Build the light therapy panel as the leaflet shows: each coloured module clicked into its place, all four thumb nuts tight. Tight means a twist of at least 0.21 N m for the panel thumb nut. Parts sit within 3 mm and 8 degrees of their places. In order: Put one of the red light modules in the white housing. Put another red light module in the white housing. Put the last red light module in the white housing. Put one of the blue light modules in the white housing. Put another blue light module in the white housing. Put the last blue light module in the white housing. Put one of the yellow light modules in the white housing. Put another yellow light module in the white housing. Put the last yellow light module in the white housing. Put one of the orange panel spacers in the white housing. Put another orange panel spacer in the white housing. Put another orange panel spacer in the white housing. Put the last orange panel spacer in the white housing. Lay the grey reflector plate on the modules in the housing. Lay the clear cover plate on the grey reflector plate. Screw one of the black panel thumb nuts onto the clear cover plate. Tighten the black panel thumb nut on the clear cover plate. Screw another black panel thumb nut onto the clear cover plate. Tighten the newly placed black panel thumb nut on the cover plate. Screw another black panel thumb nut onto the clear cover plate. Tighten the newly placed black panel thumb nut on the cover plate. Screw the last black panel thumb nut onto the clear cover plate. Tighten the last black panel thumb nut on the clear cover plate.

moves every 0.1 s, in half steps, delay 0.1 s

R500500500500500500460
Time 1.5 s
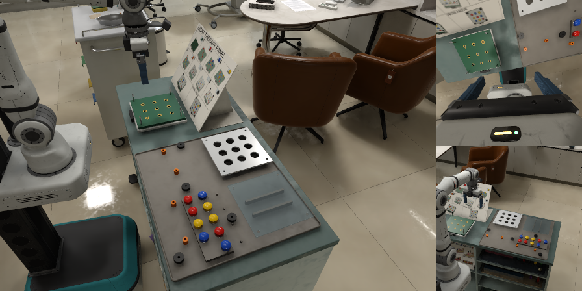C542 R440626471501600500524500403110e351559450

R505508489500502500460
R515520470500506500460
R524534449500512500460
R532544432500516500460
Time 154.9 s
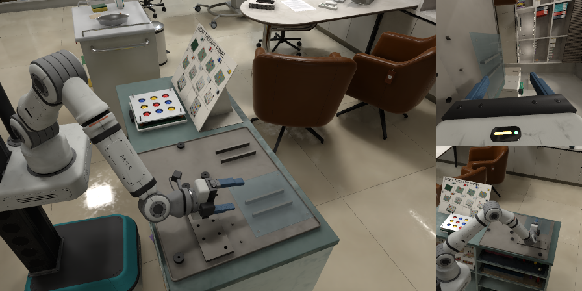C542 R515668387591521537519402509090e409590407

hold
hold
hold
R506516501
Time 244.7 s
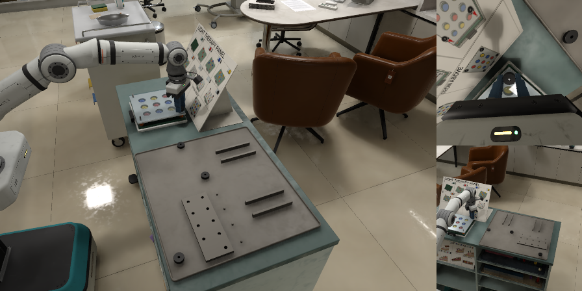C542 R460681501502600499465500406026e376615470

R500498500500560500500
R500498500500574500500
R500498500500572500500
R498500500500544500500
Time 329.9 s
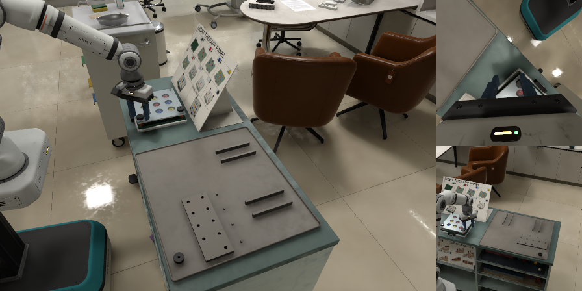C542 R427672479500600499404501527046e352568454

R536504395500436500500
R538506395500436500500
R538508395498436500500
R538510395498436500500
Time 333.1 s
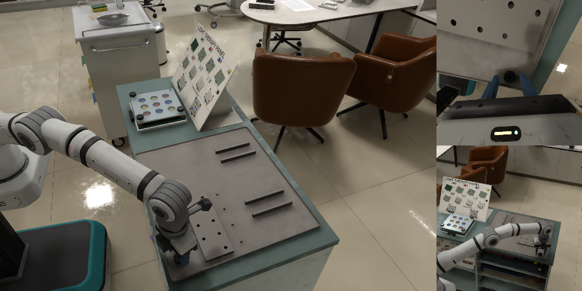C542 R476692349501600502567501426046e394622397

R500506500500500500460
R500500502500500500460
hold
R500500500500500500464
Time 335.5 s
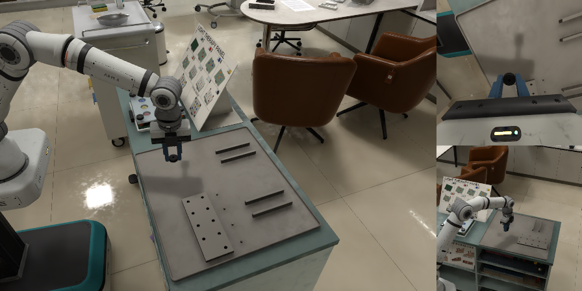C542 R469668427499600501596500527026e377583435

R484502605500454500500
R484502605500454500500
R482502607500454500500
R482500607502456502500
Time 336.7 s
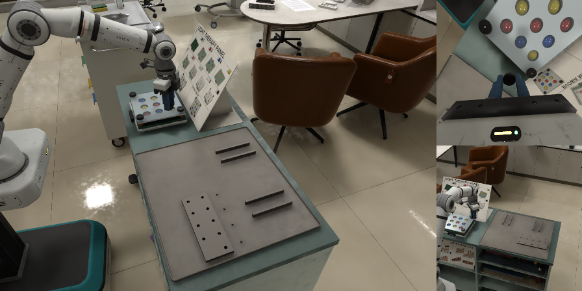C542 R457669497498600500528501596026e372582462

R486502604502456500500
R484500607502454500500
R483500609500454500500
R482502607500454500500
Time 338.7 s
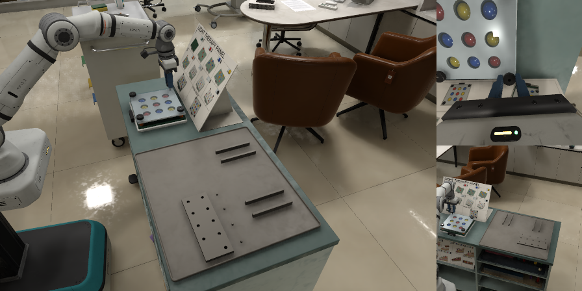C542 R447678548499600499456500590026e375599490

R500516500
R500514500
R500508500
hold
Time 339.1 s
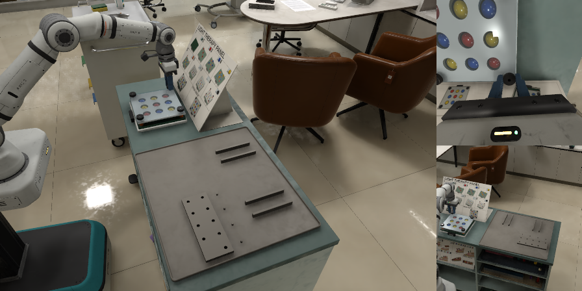C542 R447680548499600500456500590026e376599490

hold
R500506500498546500500
R498506500500592500500
R500506500500610500500
R500506500500612502500
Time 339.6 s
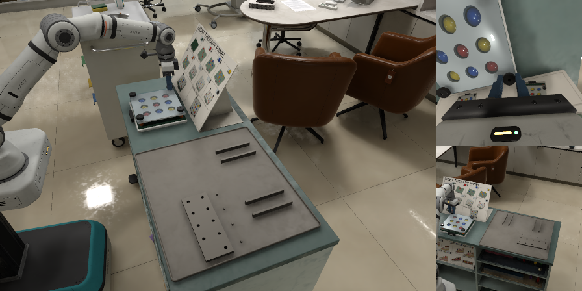C542 R448680548499600500488500599026e376599490

R500506500500612502500
R502506500500612502500
R502506500500612500500
R500506498500614500500
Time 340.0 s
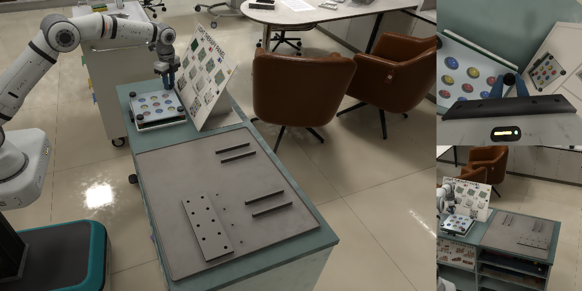C542 R451680546499600501565500576025e376600490

R500506498500614502500
R500506498500612502500
R500506500500612500500
R500506500500612502500
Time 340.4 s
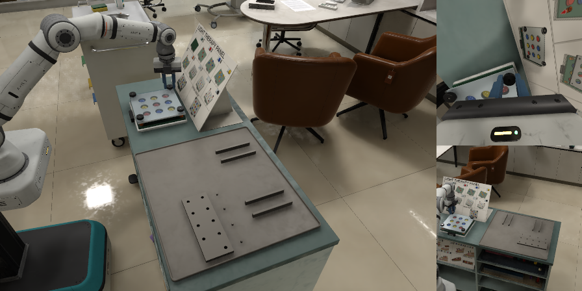C542 R452680543500600502600500502025e376599490

R500506500500612502500
R500506500500612500500
R500506500500614500500
R500506500500614502500
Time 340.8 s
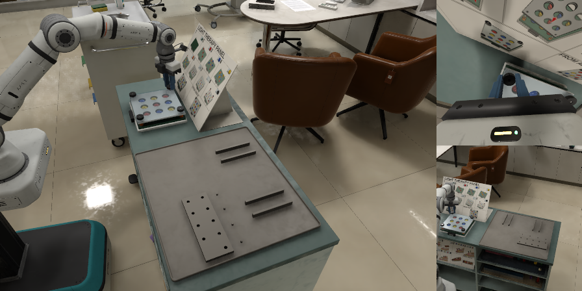C542 R449680540502600501561500421025e376599490

R500506500500612502500
R500506500500612500500
R498506500500612500500
R498506500502612500500
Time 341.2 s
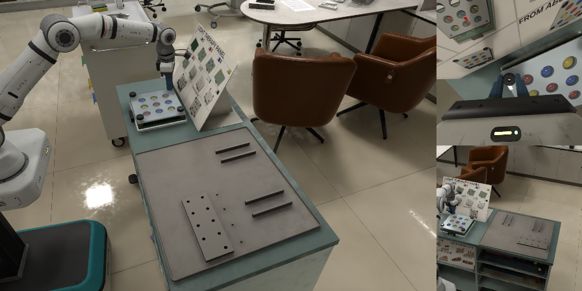C542 R446680541502600500482500402025e376599490

R498506500502612500500
R498506502500612500500
R498506502500612500500
R498506502502614500500
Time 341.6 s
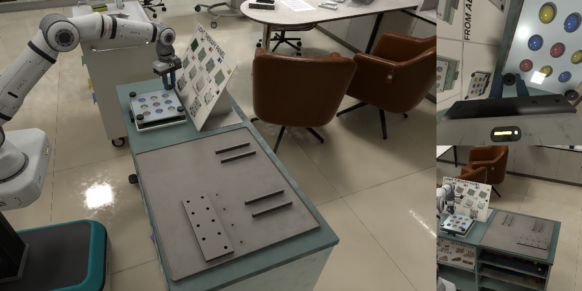C542 R444680543501600499421500439025e376599490

R498506502502614500500
R498504502500612500500
R498504502500612500500
R500504502500604500500
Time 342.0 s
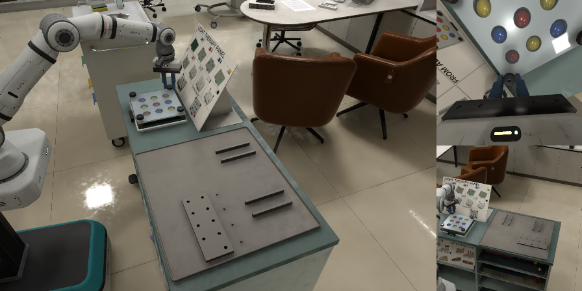C542 R444680546500600498402500518025e376599490

R500504502500566500500
hold
hold
hold
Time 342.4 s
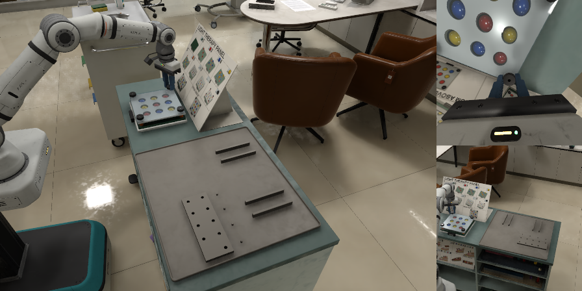C542 R445680548499600498422500563025e376599490

R500504500500502500515
R500504500500502500511
hold
R500498500
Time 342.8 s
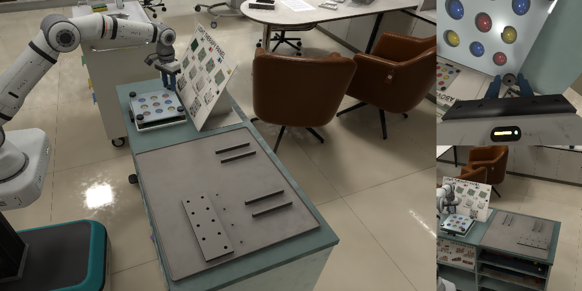C542 R446681548499600498423500564037e376600490

R500498502500474500500
R500500502500430500500
R500500502500400500500
R500498502500390500500
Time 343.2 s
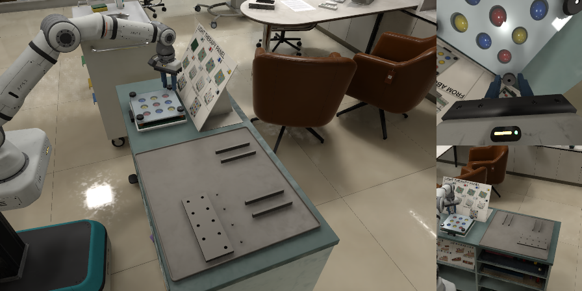C542 R445681547500600498406500534036e376600490

R500498500500388500500
R500498500500388500500
R500498500500390500500
R498498500500390500500
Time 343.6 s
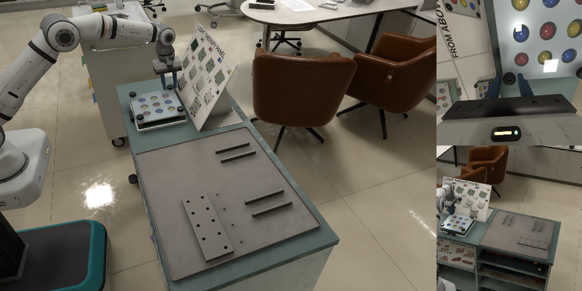C542 R444681544501600498412500453036e376599490

R498500498500390502500
R500500498500388502500
R502500500500388500500
R500498500500390500500
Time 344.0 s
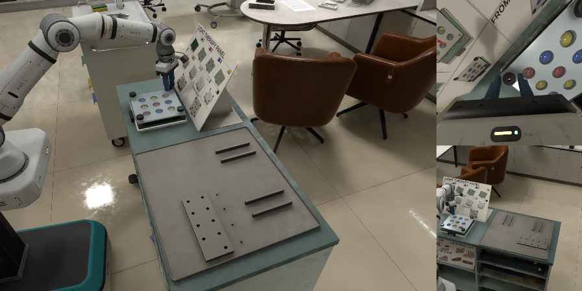C542 R445681541501600500476500403036e376599490

R498498500500390500500
R500500500500388500500
R500500500500388500500
R500500500500390500500
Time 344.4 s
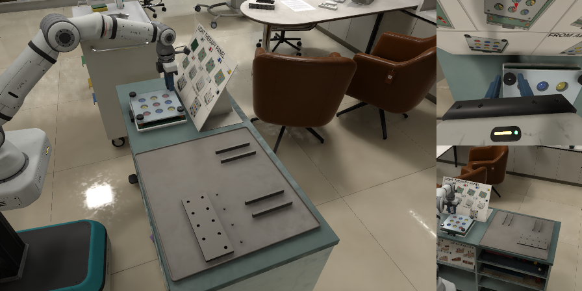C542 R449681540501600501556500417036e376599490

R500498500500390500500
R500498500500390500500
R500498498500388500500
R500500498500388500500
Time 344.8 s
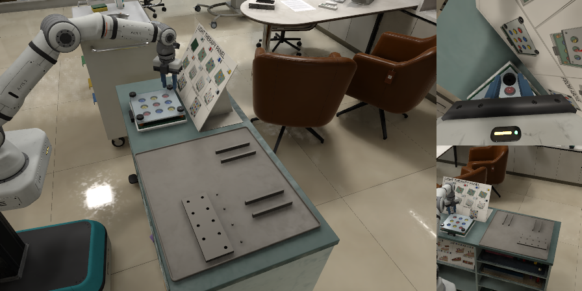C542 R451680543500600502599500486036e376600490

R500498498500390500500
R500498500500390500500
R500498500500388500500
R498500500500388500500
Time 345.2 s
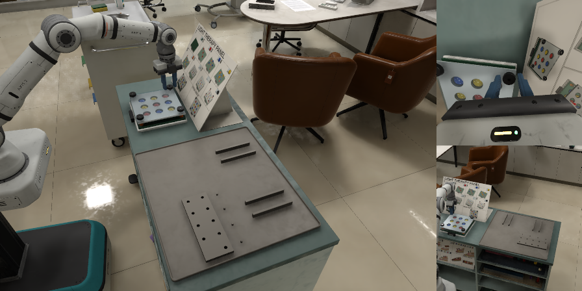C542 R452680546498600501577501564036e376600490

R498500500500390500500
R500498500500390500500
R500498500500414500500
R500500500502458500500
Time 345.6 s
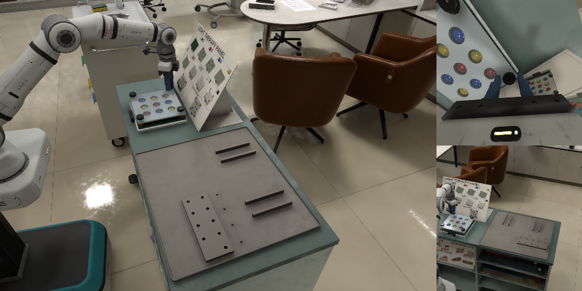C542 R449680548498600499506501600036e376600490

hold
hold
hold
R500500500500500500464
hold
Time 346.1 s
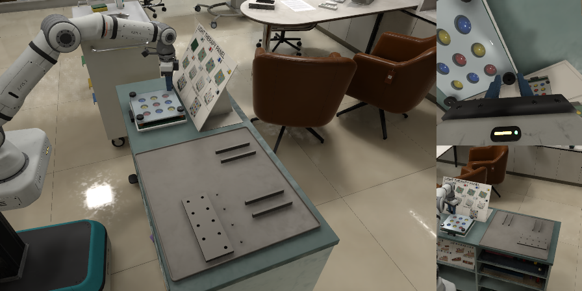C542 R449680548498600500496500600036e376600490

hold
hold
hold
hold
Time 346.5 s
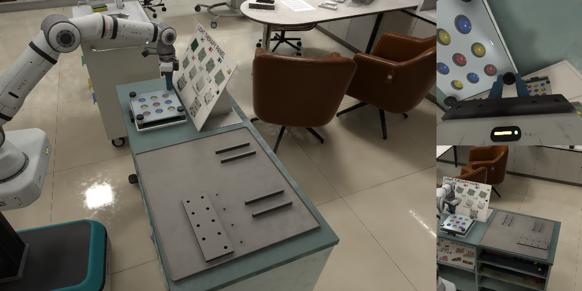C542 R449680548498600500495500600026e376600490

R500498500500526500500
R500498500500570500500
R500498500500600500500
R500498500500610500500
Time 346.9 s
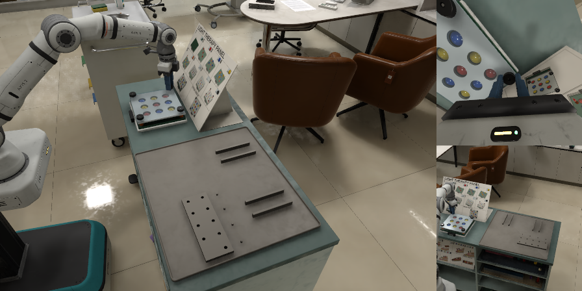C542 R450680548498600500529500596025e376600490

R500498498500610500500
R498498498498610500500
R498498500498612500500
R498498500500612500500
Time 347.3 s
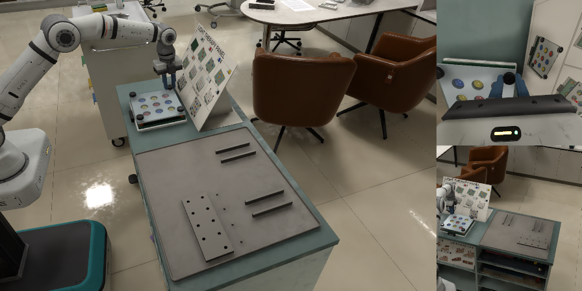C542 R452680545499600501590500543025e376600490

R498498500500610500500
R500500502500610500500
R500500502500612500500
R498500502500612500500
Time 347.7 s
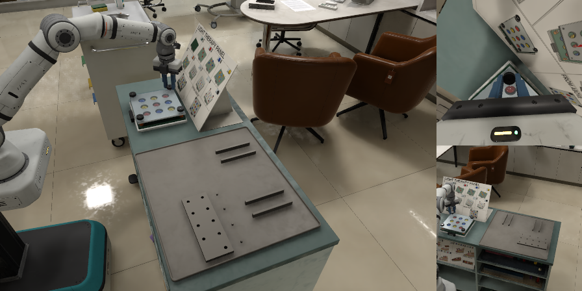C542 R451680541500600501592500461025e376599490

R498500502500612500500
R498500500500610500500
R498498500500610500500
R500498502500612500500
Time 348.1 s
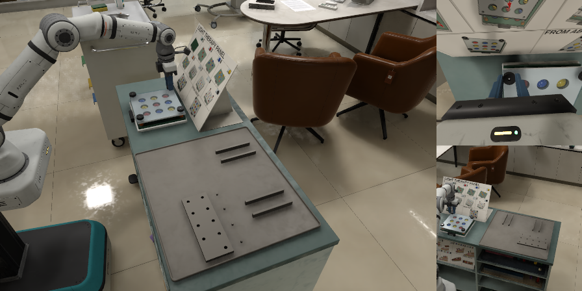C542 R447680540501600500523500403025e376599489

R500498502500612500500
R500498502502610500500
R500498502502610500500
R500500502500612500500
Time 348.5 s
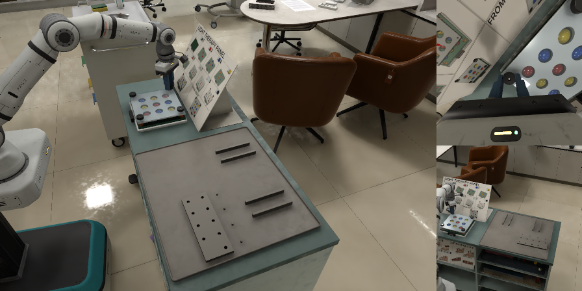C542 R445680542501600499452500412025e376599490

R500500502500612500500
R500500500500612500500
R498500500500612500500
R498500500500610500500
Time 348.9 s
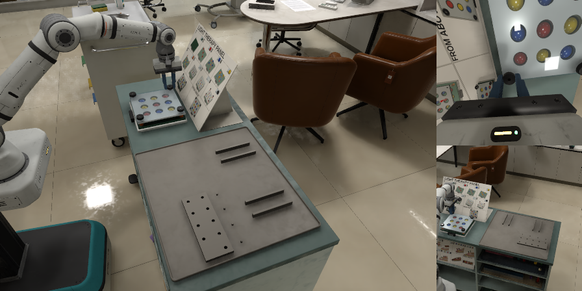C542 R444680545500600498403500477025e376599490

R498500500500610500500
R498500500500612500500
R498500500500586500500
R498500500500542500500
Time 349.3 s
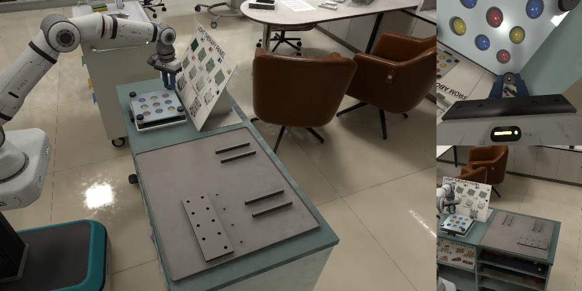C542 R445680548499600499417500555025e376600490

hold
hold
R498500500500500500514
R498500500500500500511
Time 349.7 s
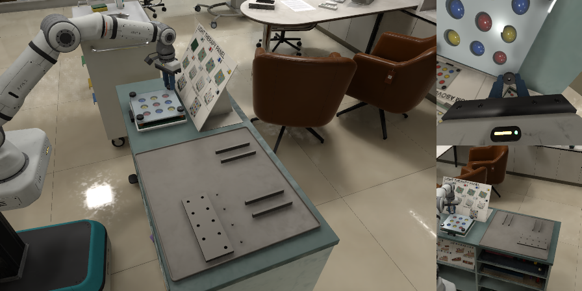C542 R446680548499600499423500564025e376600490

hold
hold
R500498500500492500500
R500498500500452500500
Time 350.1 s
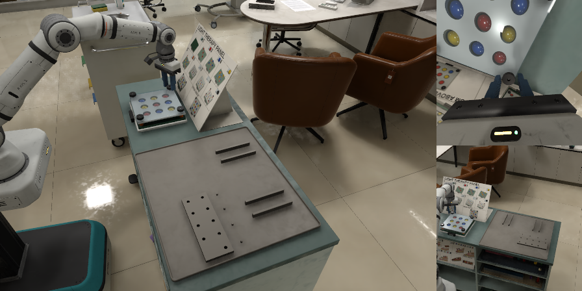C542 R445680548499600499422500563036e376600490

R500500498500410500500
R500500498500392500500
R500500500500390500500
R500498500500390500500
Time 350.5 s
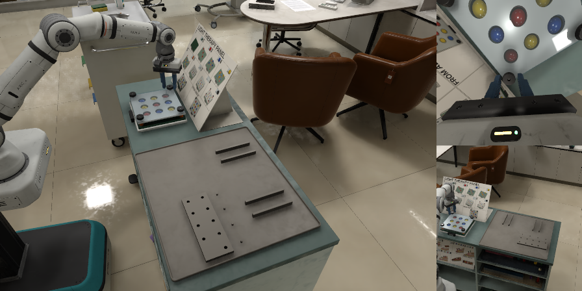C542 R444680546500600498400500503036e376599490

R500498500500390500500
R500498500500388500500
R498500502500388500500
R498500502500390500500
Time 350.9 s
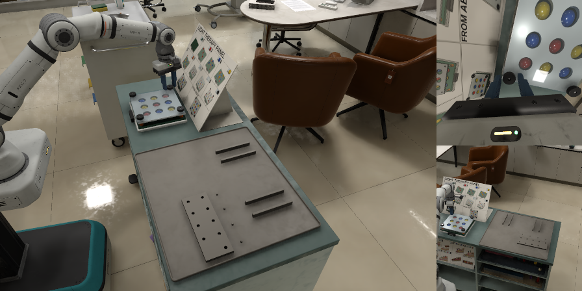C542 R444680542502600499439500421036e375599490

R500500500500390500500
R500500500500388500500
R500500500500388500500
R500500498500390500500
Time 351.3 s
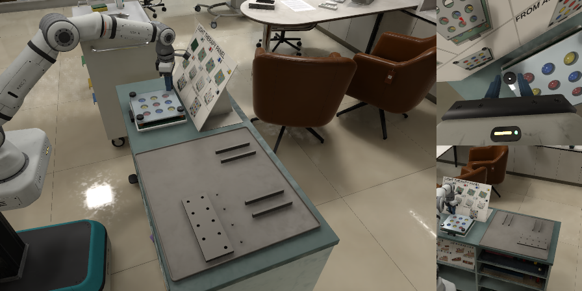C542 R447680541502600501518500402036e375599490

R500500498500390500500
R500498498500390500500
R500498500498388500500
R500498500498388500500
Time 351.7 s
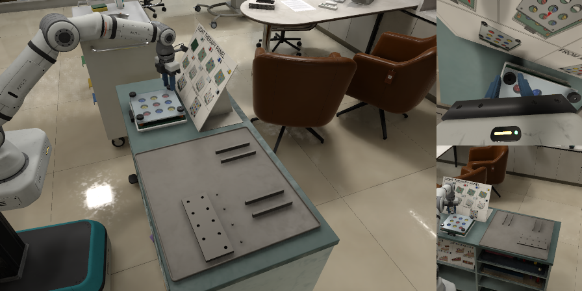C542 R450680541501600502579501438036e376599489

R500500500500390500500
R500500500500390500500
R500500500500388500500
R498500500500388500500
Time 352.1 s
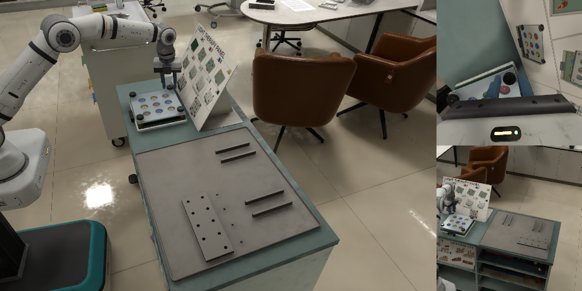C542 R452680544499600501596500528036e376600490

R498500498500390500500
R500500498500390500500
R500500500500388500500
R500500500500388500500
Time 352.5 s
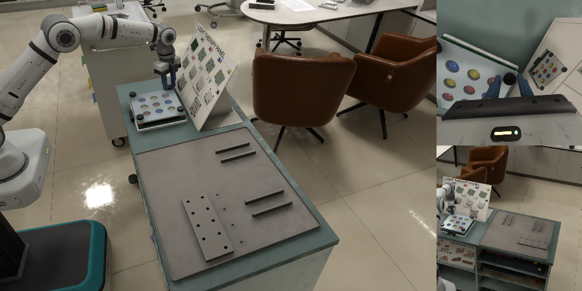C542 R451680547498600500553501585036e376600490

R500500500500398500500
R500500500500436500500
hold
R500498500500496500500
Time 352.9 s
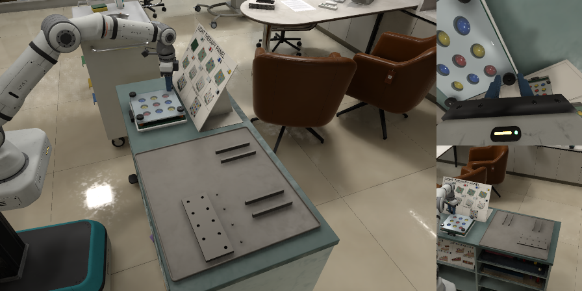C542 R449681548498600499496501600036e376600490

hold
hold
R500500498500502500464
hold
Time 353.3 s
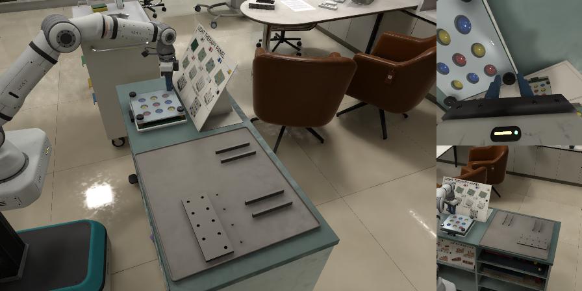C542 R449680548498600499495501600036e376600490

hold
hold
hold
hold
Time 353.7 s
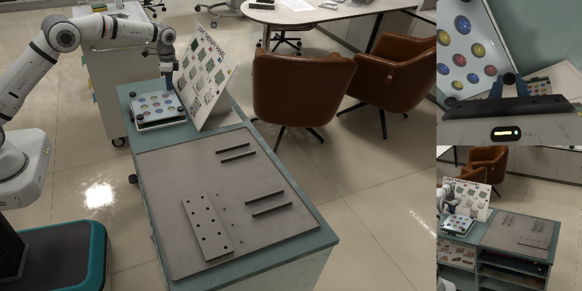C542 R449680548498600499496501600026e376600490

R500500500500506500500
R498500500500546500500
R498500498500588500500
R498500498500608500500
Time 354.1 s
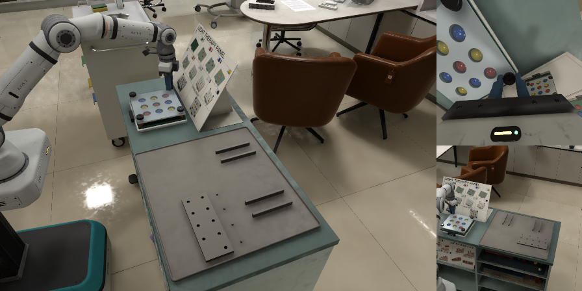C542 R450680548498600500519501598026e376600490

R498500496500610500500
R498500496500610500500
R496500498500612500500
R496500498498612502500
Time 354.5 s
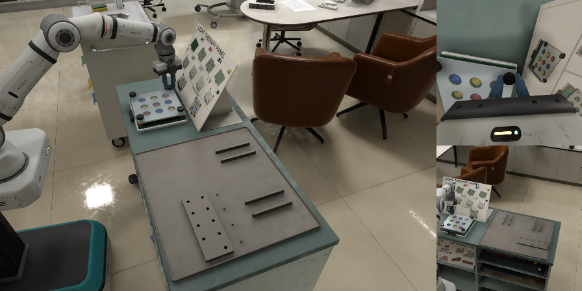C542 R452680545500600502590500543025e376599490

R496500498500612502500
R496500498500612502500
R496500496500610502500
R496500496500610502500
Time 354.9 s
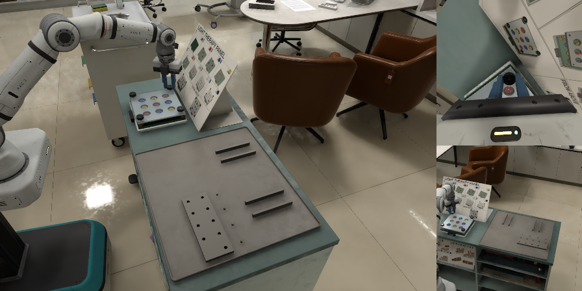C542 R451680541501600502592500461025e376599489

R496500496500612502500
R496500498500612502500
R494500499500610502500
R494500499500610502500
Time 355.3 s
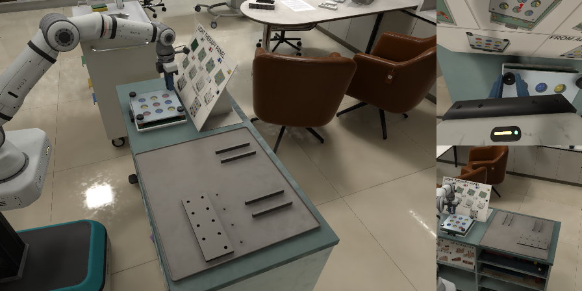C542 R448681540502600501543500409025e375599489

R494500501500612502500
R494500501502612502500
R496500500502610502500
R496500500502610500500
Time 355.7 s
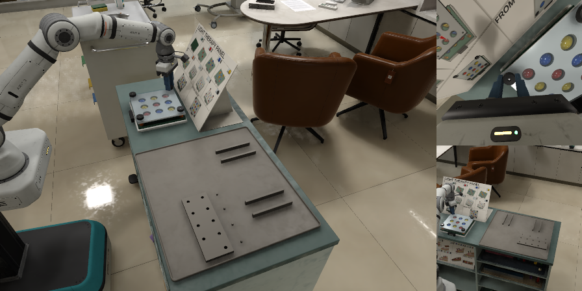C542 R445681541502600499452500412025e375599490

R496500500500612500500
R496500500500612500500
R498500500500612500500
R498500500500610500500
